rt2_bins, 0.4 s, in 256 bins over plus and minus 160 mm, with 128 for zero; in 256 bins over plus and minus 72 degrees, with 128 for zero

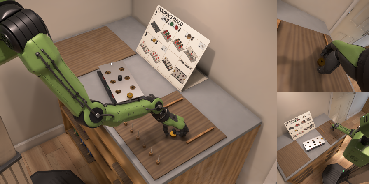R 475 -476 27, 0 0 -100, 65 -76 0, 44, tips 15 17 124, 24 76 125, 6 77 125, -10 40 65. Base. Camera -297 -920 1120, 55 47 -69, 66 -75 1

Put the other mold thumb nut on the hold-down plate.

0 128 128 127 128 128 128 150 128 132 129 128 125 128 128 125 128 128 128 128 128 128 128
